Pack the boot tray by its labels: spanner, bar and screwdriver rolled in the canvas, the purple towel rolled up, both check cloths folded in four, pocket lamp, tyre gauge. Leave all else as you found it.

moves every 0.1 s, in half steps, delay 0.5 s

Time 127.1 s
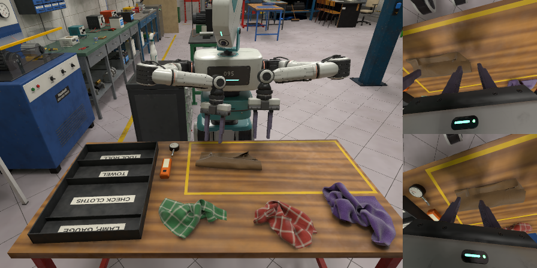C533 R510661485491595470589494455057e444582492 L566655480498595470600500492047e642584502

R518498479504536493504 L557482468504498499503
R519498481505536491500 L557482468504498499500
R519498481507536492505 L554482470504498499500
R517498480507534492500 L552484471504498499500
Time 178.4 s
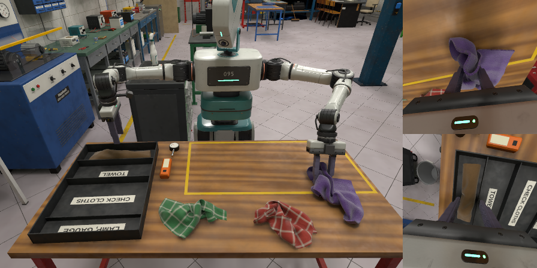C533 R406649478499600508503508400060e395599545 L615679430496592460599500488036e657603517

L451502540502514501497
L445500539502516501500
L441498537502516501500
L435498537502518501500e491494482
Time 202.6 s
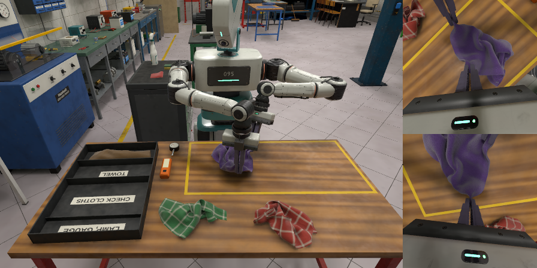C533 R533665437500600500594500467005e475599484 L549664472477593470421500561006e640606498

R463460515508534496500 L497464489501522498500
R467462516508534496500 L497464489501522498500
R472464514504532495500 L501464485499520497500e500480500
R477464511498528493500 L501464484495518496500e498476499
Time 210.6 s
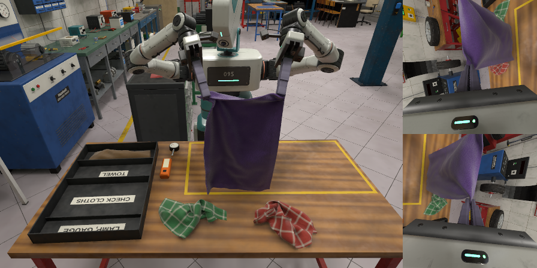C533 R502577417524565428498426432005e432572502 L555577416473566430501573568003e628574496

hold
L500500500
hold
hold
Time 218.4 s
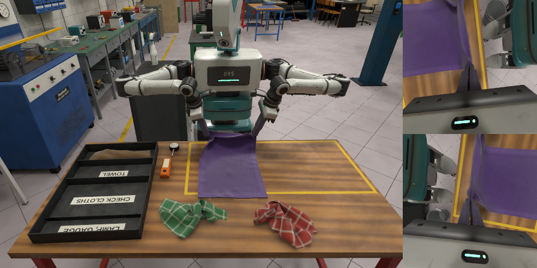C533 R504657494527594519498521402005e415602507 L557658493475594521502479598003e646605503

R500500500502500501500
L500500500501500498500
hold
hold
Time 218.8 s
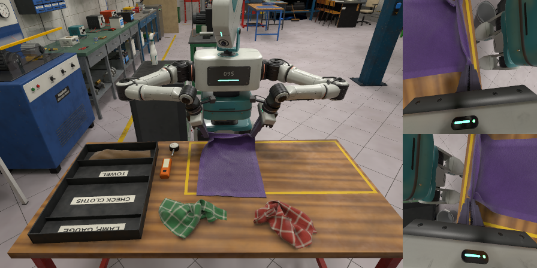C533 R503661499527591531498532405005e416605507 L557662499475591532502467594003e645609503

hold
R500502500508502501500 L501502496508502501500
R499504497515502501500 L500502494515502501500
R499508496519502500500 L499506489517502499500
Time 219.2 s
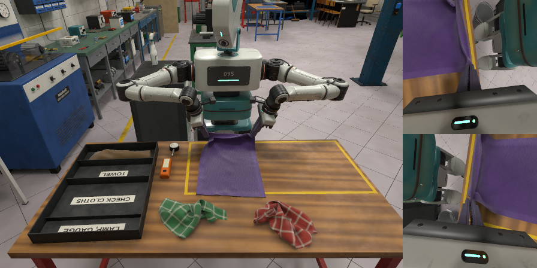C533 R504662500527591532498534406005e416605507 L557662500475591533502466594003e645609503

R499510496520504498500 L500508487518504497500
R500512494520504498500 L499510485520504498500
R499512491519504500500 L497510482519504500500
R499512489519504500500 L499510483519504500500
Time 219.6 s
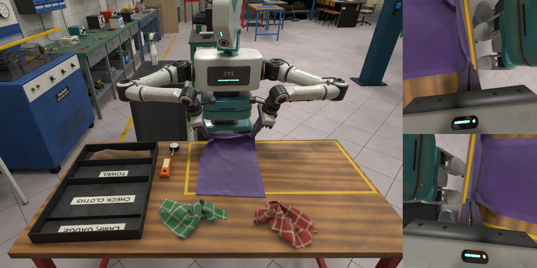C533 R504662500527590534498536407005e416606507 L557662500475590535502464593003e645609502

R499512491521504501500 L501512485520504498500
R499516491521502501500 L499516485520502498500
R499518489519500500500 L499516485520500498500
R497518489518500497500 L499520485518500497500
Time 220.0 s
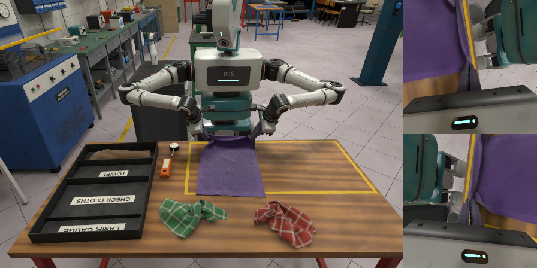C533 R503664498529584546496549413005e419609505 L557664497477584548504451587003e640612499

R498520487518500497500 L499522485518500497500
R498520487517500499500 L499522485517500499500
R498516487516500501500 L499520485515500499500
R499514489515500499500 L499516485515500499500
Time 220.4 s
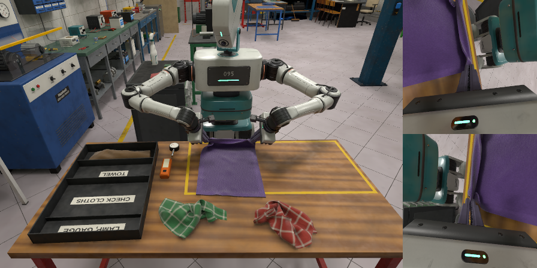C533 R503667496530576558494562422005e422613502 L556666493478576561506438579003e634615495

R500512487515500499500 L498514487513500498500e468506487
R500512487515500501500 L498512487513500498500e468502487
R499510489513500500500 L501510485513500498500e468500487
R499506491511500499500e520504490 L500508487511500499500e472500489
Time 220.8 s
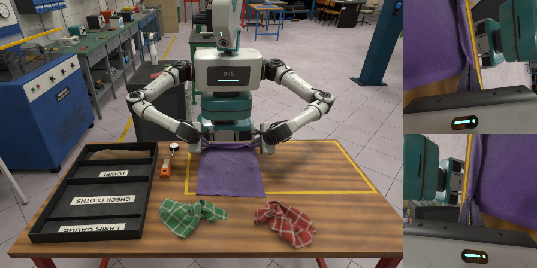C533 R503671493530567567495572431005e427617499 L556671490479567571505428569003e627620492

R500504494509500499500 L499504491508500501500e477500492
L499502497504500499500e487500496
L500502500
hold
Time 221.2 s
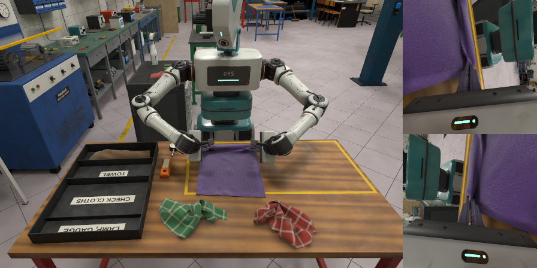C533 R503674490531559575495580440005e433621496 L556674486479559578504421561003e620622489

hold
R500500500502500501514 L502500501500500500514
R499498502502500501509 L501498503500500500509
L501496503
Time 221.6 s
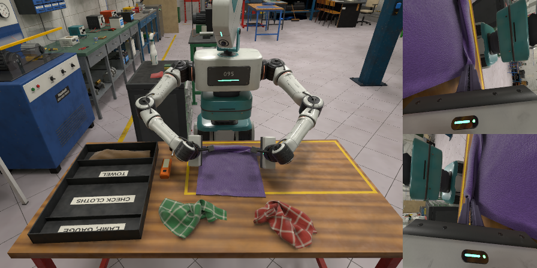C533 R503675489531554578496583445005e437622494 L556675484479553582504417555003e615622487

R499496502500500500507 L501494504500500500503
R499498502 L501494503
R500496500500500500506 L500494500500500500506
R498492493 L502492494
R494488485 L504488487
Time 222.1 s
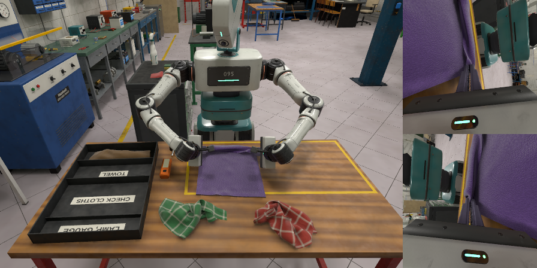C533 R503675489531554579495583445011e437622494 L556675485480554582504417555013e615622487

R491484478 L505484479e484482490
R490480473 L506482475e481476487
R493480477 L506482477e482480490
R493482483498500499508 L504484482500500500508e489488494
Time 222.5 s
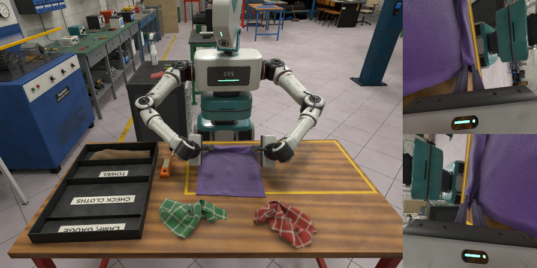C533 R503674489531554579495583445020e436621494 L556674485480554582504417556018e616621487

R497482491494500500500 L501482490494500500500
R501484498487500500514 L497482497487500502515
R504484499479502499500 L492482499478498503500
R507484498471504499506 L487484500471498505506
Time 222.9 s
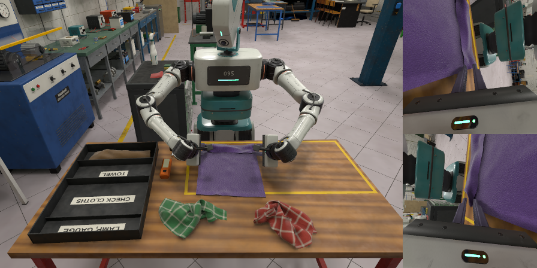C533 R501670485531554579495583445020e438619493 L557670481480554582504417555018e614618486

R509486497466504499500 L485484499466498506500
R511488497465502499506 L485488501465498505506
R511492497465502499500 L485492501465496505500
R511496499465504499504 L485494501466496506504
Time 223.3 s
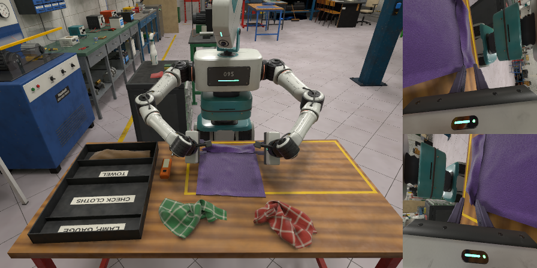C533 R500667482531557576496581441034e437617493 L557667478479557579504420559033e615614485

R511500504466502499500 L485500506468498506500
R513504506468500500504 L485504512469500504505
R515506511468502500500 L488504517469500504500
R515506518468502500504 L487504521468500506504
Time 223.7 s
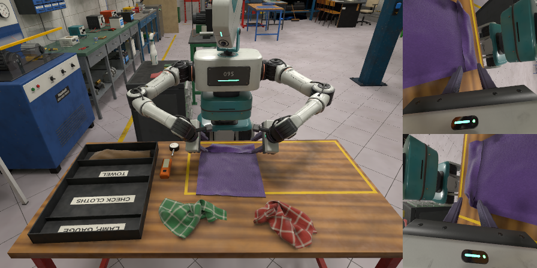C533 R502664482533574559495564423046e428611497 L554664479476574562506437577045e625608489

R518504521468500500500 L485504525468500506500e530482523
R520504523468500500504 L487504525469498504504
R518504523470500501500 L488504523469498504500
R515504520473500499505e490490511 L489504521472500503504
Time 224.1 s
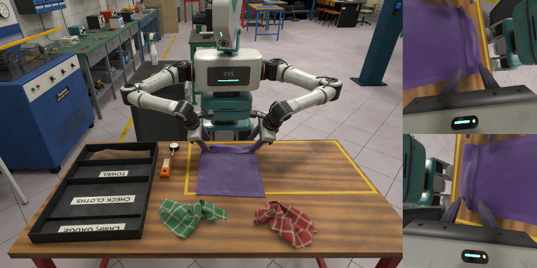C533 R504663483534585539494544410054e421608502 L551663480472586544506456590054e634604493

R512502515475500500500e491486508 L490502516475500504500
R509502509477500499500 L492502510480500504500
R504502506487500500500 L496500505487500502500
hold
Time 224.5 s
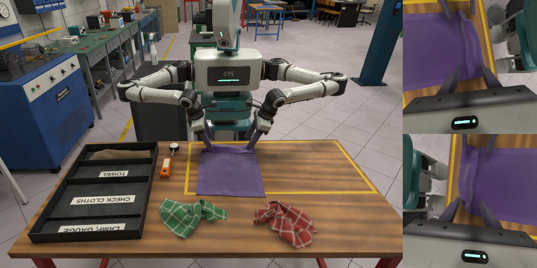C533 R508665487534593517493520402062e416605507 L548664485469593522508480598062e641600499

hold
hold
R503506503503500505504 L504508506504500495507
R504510506505500510503 L508514509506500489514
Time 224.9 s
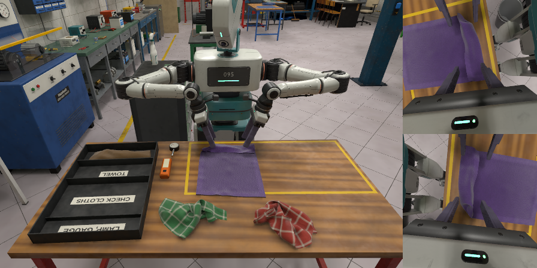C533 R512666491534594495493497400067e414604508 L546665489466594500507503600066e644600501

R506516506506500513500 L509520511506500487500
R508520509506500513505 L510522514504500487521
R506522506505500510500 L508522513504500489500
R504522506502500507500 L505522510503500492500
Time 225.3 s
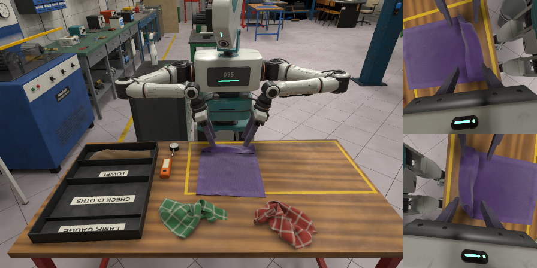C533 R512665491534594494493496400067e414603508 L546665489466594498507505600066e644600502

R501524503 L503524505
R502524501 L501524503
R501522498 L500524500
R500520500 L501522498500500500503
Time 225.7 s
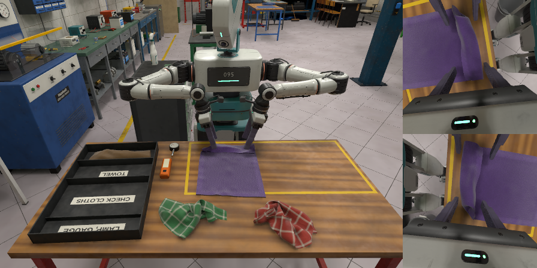C533 R513669493526597498493499400070e421603502 L547669492474597501507500600087e641600499

R498518499502502501503 L500518500
R500514500 L500514500
R500508500500500500500
L500502500500500500495
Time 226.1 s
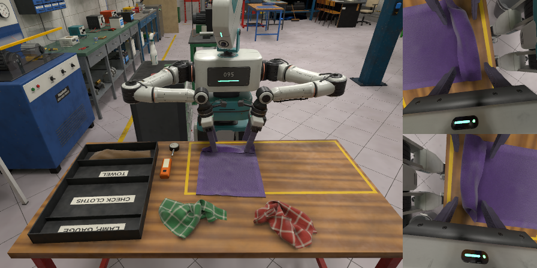C533 R514673494522597499493500400072e423605500 L548674493478597503507499600087e639602497

R499500502500500500494
hold
hold
R500500500500500500505
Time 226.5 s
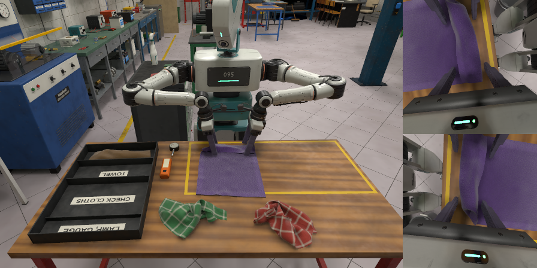C533 R514678493522598499492501400072e424607500 L548678493478597503507499600087e639604497

hold
hold
hold
hold
